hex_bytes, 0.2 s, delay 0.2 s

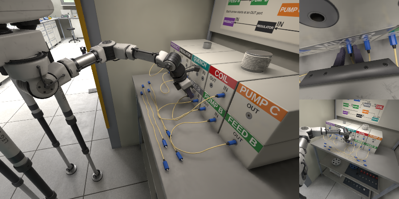R 215 399 633, 52 85 12, 22 0 -98, 26. Base. Camera 454, 0 56 83, 100 0 0

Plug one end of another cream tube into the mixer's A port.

7FE808779800800800C46800800800
